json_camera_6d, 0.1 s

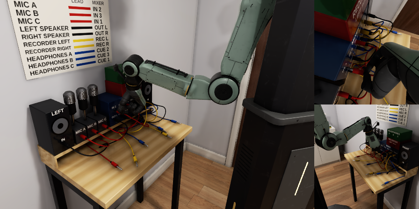R -156 48 930, -54 81 21, 58 17 80, 0, tips 21 45 130, 25 64 132, 8 54 75, -13 51 67. Base. Camera 539, 2 -92 -39
{"arm": {"position": [-0.156, 0.048, 0.930], "rotation": [-0.614, -0.554, 0.562, 0.576, 0.172, 0.799], "gripper": 0.000, "thumb": [0.021, 0.045, 0.130], "index": [0.025, 0.064, 0.132], "middle": [0.008, 0.054, 0.075], "ring": [-0.013, 0.051, 0.067]}, "base": [0.000, 0.000, 0.000]}

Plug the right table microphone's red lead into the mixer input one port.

{"arm": {"position": [-0.156, 0.048, 0.930], "rotation": [-0.614, -0.554, 0.562, 0.576, 0.172, 0.799], "gripper": 0.000, "thumb": [0.023, 0.051, 0.126], "index": [0.026, 0.058, 0.128], "middle": [0.008, 0.054, 0.076], "ring": [-0.013, 0.052, 0.067]}, "base": [0.000, 0.000, 0.000]}
